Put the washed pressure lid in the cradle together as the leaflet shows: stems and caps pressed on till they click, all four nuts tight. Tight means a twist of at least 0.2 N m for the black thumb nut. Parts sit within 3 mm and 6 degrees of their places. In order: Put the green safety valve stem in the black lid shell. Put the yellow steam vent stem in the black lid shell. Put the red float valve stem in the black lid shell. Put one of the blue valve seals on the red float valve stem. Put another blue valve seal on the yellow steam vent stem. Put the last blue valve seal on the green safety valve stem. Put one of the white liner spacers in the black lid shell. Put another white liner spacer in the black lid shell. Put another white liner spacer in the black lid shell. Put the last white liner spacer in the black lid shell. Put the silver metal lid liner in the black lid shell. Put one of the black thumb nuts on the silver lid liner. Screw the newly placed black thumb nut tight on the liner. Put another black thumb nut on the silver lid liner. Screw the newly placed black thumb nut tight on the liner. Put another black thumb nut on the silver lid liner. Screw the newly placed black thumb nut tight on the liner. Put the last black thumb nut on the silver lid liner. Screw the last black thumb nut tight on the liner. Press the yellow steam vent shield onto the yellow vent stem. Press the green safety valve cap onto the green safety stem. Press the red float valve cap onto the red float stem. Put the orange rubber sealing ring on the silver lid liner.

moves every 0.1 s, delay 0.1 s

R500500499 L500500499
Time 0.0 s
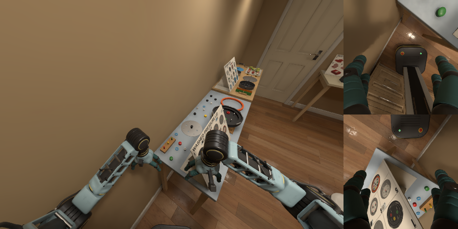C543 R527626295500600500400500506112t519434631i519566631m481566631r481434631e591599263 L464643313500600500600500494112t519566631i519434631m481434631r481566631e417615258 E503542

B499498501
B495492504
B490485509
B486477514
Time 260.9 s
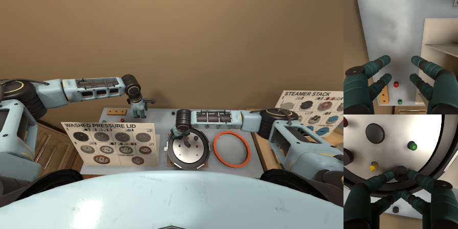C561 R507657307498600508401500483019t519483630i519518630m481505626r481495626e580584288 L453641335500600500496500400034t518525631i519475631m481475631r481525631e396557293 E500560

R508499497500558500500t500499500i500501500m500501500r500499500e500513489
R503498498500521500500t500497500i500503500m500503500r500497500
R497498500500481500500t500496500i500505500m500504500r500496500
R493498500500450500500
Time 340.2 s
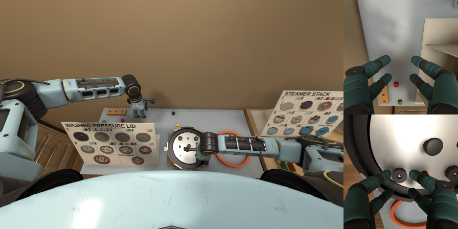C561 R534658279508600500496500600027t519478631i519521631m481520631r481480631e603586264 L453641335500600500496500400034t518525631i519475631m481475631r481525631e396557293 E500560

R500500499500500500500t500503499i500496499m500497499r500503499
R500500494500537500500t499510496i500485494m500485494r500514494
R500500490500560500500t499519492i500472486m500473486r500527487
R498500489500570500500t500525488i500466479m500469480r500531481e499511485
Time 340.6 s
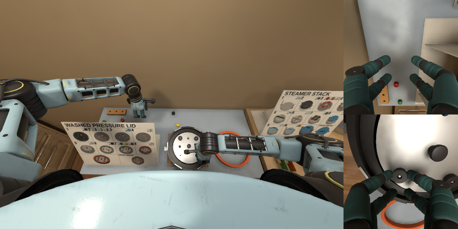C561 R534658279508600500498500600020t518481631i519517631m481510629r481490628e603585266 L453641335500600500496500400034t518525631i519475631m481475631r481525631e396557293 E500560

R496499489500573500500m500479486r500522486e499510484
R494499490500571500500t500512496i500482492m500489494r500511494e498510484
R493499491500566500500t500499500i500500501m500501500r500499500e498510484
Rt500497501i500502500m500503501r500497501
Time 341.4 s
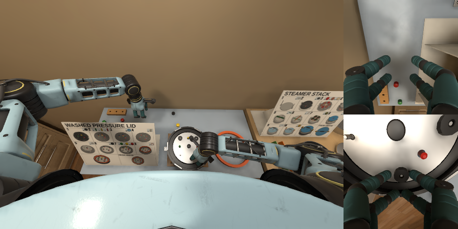C561 R533658275505600493579500561029t518477631i519522631m481509627r481490627e602590259 L453641335500600500496500400034t518525631i519475631m481475631r481525631e396557293 E500560

R504499509500427500500e501487519
R502500509500429500500t500504500i500496500m500507504r500494504e501486519
R500501508500434500500t500504500e500488517
R499502506500448500500t500504500e500491513
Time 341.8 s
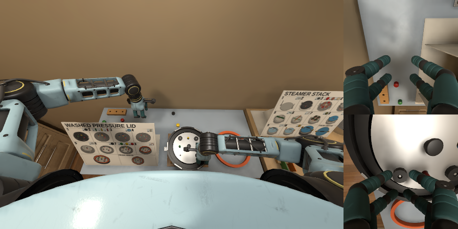C561 R534658278508600500496500600025t518479631i519521631m481513629r481486629e603586265 L453641335500600500496500400034t518525631i519475631m481475631r481525631e396557293 E500560

R500501504500470500500t500502499i500497499m500499500r500501500
Rt500510497i500486495m500485495r500514495
R501500501500497500500t500518493i500474488m500474487r500526487
Rt500521490i500470484m500472484r500527484
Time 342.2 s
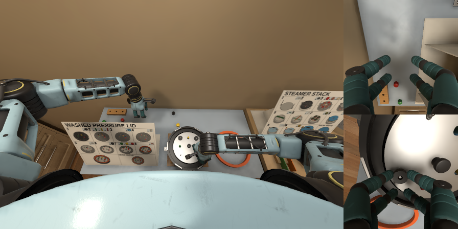C561 R534658280507600503460500592019t519481630i519517630m481509628r481491628e603584268 L453641335500600500496500400034t518525631i519475631m481475631r481525631e396557293 E500560

Rt500517492i500475487m500484490r500516490
Rt500516494i500478490m500486493r500513493
R502499499500512500500t500521491i500470484m500479487r500521488
R503500496500531500500t500523490i500467482m500476485r500523486
R503500493500550500500i500467481r500523485
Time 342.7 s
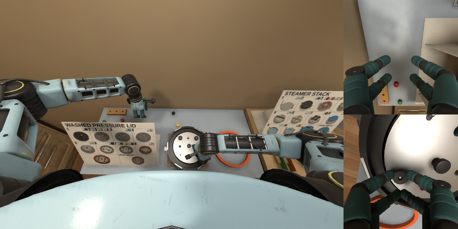C561 R534658280507600503462500593017t519483630i519516630m481505627r481495627e603584268 L453641335500600500496500400034t518525631i519475631m481475631r481525631e396557293 E500560

R502500490500564499500t499522490i500469482m500477485
R500500489500571499500t499520491i500470484m500479487r500521487e499511484
R498500488500574500500t499518492i500472485m500481488r500519488e499511484
R497500488500573500500t500509497i500485494m500490495r500510495e499510483
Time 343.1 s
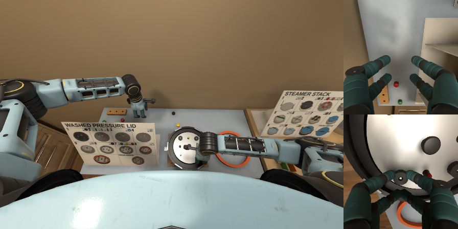C561 R534658277508600497528500596016t519484630i519516630m481505627r481495627e603588263 L453641335500600500496500400034t518525631i519475631m481475631r481525631e397557293 E500560

R495500490500568500500t501500500i500499500m500499500r500501500
R497499493t501498500i500502500m500502500r500498500
R501498496500502500500t500496500i500503500m500504500r500496500
R504498500500465500500t500493500i500504499m500511501r500490501
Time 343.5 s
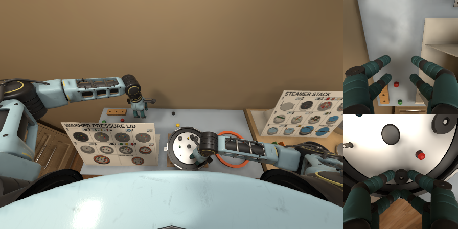C561 R532658275504600493587500550020t519483630i519519631m481507628r481493628e602591257 L453641335500600500496500400034t518525631i519475631m481475631r481525631e396557292 E500560

R506499504500441500500t499493501i500504500m500513502r500488502
R506500508500431500500t500497501i500504500m500512503r500489503e501488519
R505500510500428500500i500501501r500492502e501486520
R503500510500429499500t500504500i500496500m500499501r500501501e500487519
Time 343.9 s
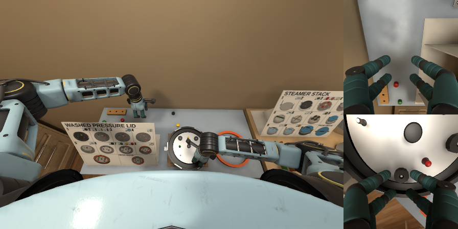C561 R533658276506600496557500582031t519476630i519523630m481517629r481484629e603589261 L453641335500600500496500400034t518525631i519475631m481475631r481525631e396557293 E500560

R500501509500434499500t500504500i500496500e499489517
R499501506500455500500t500504500i500495500m500496500
R500501501500488500500t500499500i500495500m500496500r500504500
R501500497500519500500m500496500
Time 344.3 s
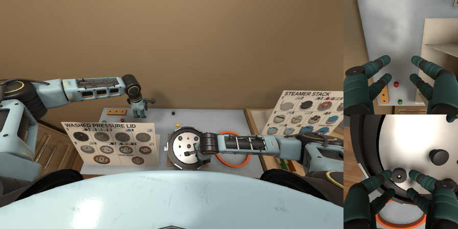C561 R534658280508600502473500596026t519479631i519521631m481518631r481482631e603585267 L453641335500600500496500400034t518525631i519475631m481475631r481525631e396557293 E500560

R501500494500537500500i500495500
R500499492500545500500t500505499i500494498m500495498r500505498
R499499491500547500500t500515495i500480491m500481491r500519492
R498499491500548500500t500524490i500469482m500471482r500529483
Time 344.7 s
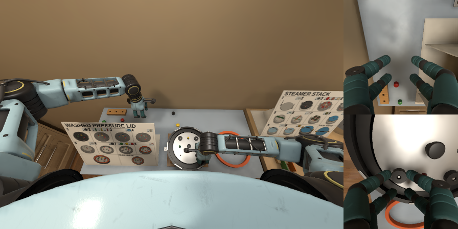C561 R534658278508600500504500600023t519478631i519516631m481514630r481486630e603586264 L453641335500600500496500400034t518525631i519475631m481475631r481525631e396557293 E500560

R498500491500548500500t500523489i500466478m500473482r500527482e499507490
R498499491500548500500t499522490i500464478m500476484r500524484e500505491
R497499492500548500500m500476485
R497499492500546500500t500511496i500480491m500487493r500513493
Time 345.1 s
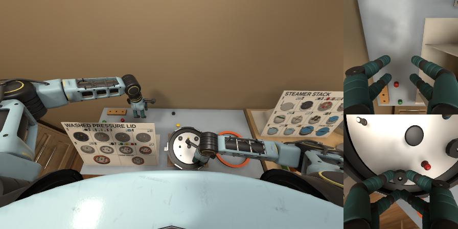C561 R533658276507600495558500581016t519483629i519515630m481505626r481495627e603589260 L453641335500600500496500400034t518525631i519475631m481475631r481525631e396557292 E500560

R496499492500542500500t501500500i500501500m500500499r500500499
R498499494500522500500t501498500i500502500m500502500r500498500
R501498497500489500500t500496500i500503500m500504500r500496500
R504498502500458500500t500496500i500502499
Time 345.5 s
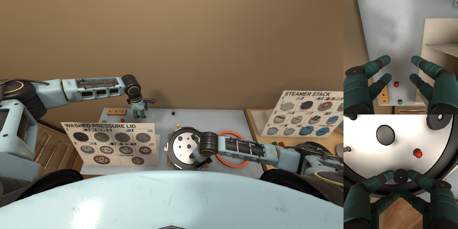C561 R532658274504600493589500545021t519482629i519519631m481507627r481493627e602591256 L453641335500600500496500400034t518525631i519475631m481475631r481525631e396557292 E500560

R506498505500439500500e502488518
R506499508500430500500t500501500
R504500510500427500500t500503500m500501500
R502500509499429500500t499501502i500497501m500508504r500493504
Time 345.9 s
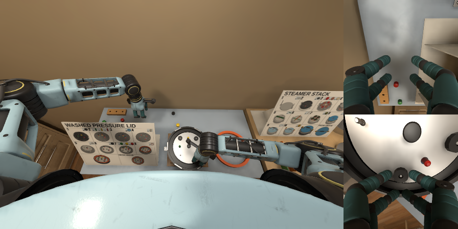C561 R533658276507600496557500582027t519478629i519521630m481509627r481490627e602588262 L453641335500600500496500400034t518525631i519475631m481475631r481525631e396557293 E500560

R500501508499434500500t499497502
R500501506500449500500t499497501i500497501e500490513
R500501504500470500500t500506498i500493497m500494498r500506498
R500500501500487500500t500517495i500479491m500479491r500521491
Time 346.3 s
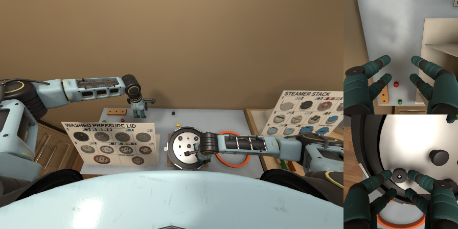C561 R534658280508600502471500596025t519477631i519519631m481516630r481484631e603585266 L453641335500600500496500400034t518525631i519475631m481475631r481525631e396557293 E500560

Rt500525489i500468482m500468481r500532481
Rt500524489i500467481m500473483r500527483
Rt500522491i500470484m500479488r500521488
R501499500500508500500t500522490i500467481m500477486r500523485
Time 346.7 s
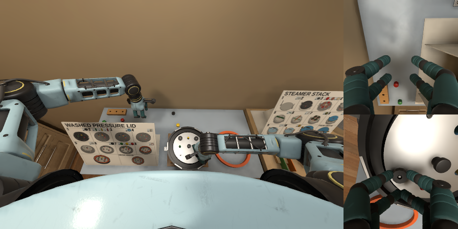C561 R534659280508600503460500592019t519481630i519516630m481505626r481495627e603584268 L453641335500600500496500400034t518525631i519475631m481475631r481525631e396557293 E500560

R502499498500520500500t499523489i500466480m500476484r500524484
R502499495500532500500
R502499493500541500500
R501499492500546500500
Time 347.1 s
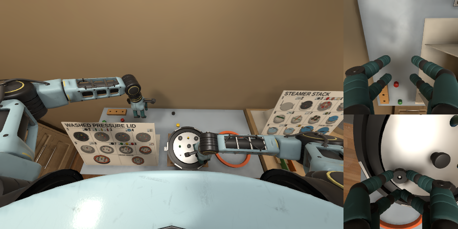C561 R534659280508600502472500596018t519481630i519516630m481505627r481495627e603585266 L453641335500600500496500400034t518525631i519475631m481475631r481525631e396557293 E500560

R500499491500548500500
R499499491500549500500e499507491
R498499491500549500500
R497499492500549500500
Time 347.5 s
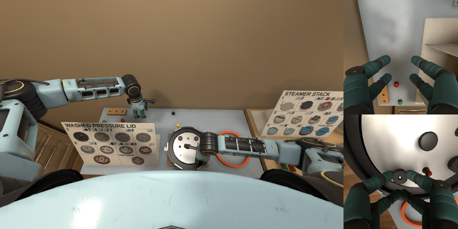C561 R534659277508600498525500597018t518482630i519516630m481505627r481495627e603588262 L453641335500600500496500400034t518525631i519475631m481475631r481525631e396557292 E500560

R496499492500549500500
R495499492500547500500t500511496i500481492m500487493r500513493
R494499492500543500500t500499500i500499500m500499500r500499500
R496498494500523500500t500497500i500502500m500502500r500498500
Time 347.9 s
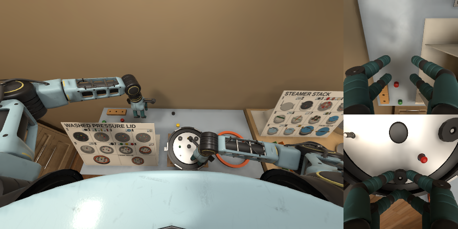C561 R533658275505600494578500562018t518482629i519516630m481505627r481495627e602591258 L453641335500600500496500400034t518525631i519475631m481475631r481525631e396557292 E500560

R500498497500490500500t500495500i500503499m500504500r500496500
R504498500500460500500i500501499m500504500e502491513
R506498504500440500500t500501500e502487519
R506499507500431500500t500502500
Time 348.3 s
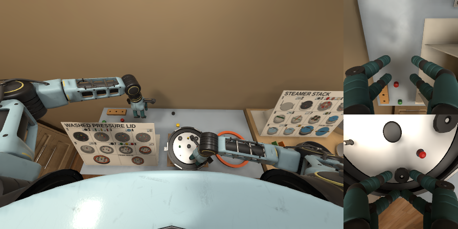C561 R532658275505600493583500555027t518479629i519522631m481508627r481491628e602591258 L453641335500600500496500400034t518525631i519475631m481475631r481525631e396557293 E500560

R505500510499427500500
R503500510499429500500t501501502i500496501m500507504r500493504
R501501509500434500500t501501502i500497501
R500501505500455500500t501497501i500496501m500503503r500497503
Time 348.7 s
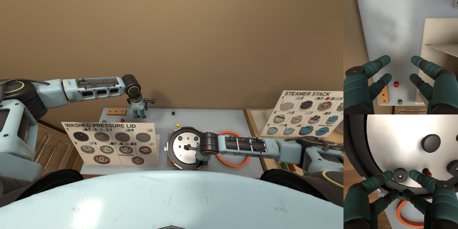C561 R534658278508600499506500600025t518479630i519521631m481511628r481489628e603586264 L453641335500600500496500400034t518525631i519475631m481475631r481525631e396557293 E500560

R500501501500488500500i500495500e499497505
R501501497500519500500t500506499i500493498m500493498r500507498
R501500494500537500500t500517494i500480490m500480490r500520490
R500499492500545500500t500525489i500469482m500469481r500531481
